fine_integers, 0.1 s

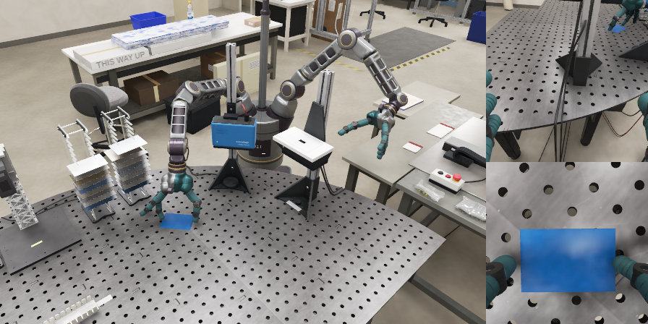R 999 -369 32, 33 -1 -95, -5 -100 0, 141, tips 0 -89 232, 37 163 207, 0 80 234, -37 163 207. L 581 549 250, 68 -63 -38, -67 -74 4, 202, tips 0 120 232, 37 -117 234, 0 -117 234, -37 -117 234. Camera 2254 53 1276, -81 -7 -58, -8 100 0
99931,-36864,3161,30900,-703,5190,14070,0,-8939,23177,3685,16336,20750,0,7962,23435,-3685,16316,20739,58067,54913,24981,21541,-7956,14247,20170,0,11957,23179,3685,-11691,23447,0,-11691,23447,-3685,-11691,23447

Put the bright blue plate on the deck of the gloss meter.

99967,-36891,2698,30897,-704,5194,13572,0,-8539,23177,3685,16349,20647,0,7762,23435,-3685,16416,20739,58093,54927,24960,21545,-7966,14257,20170,0,11958,23179,3685,-11693,23446,0,-11693,23446,-3685,-11693,23446
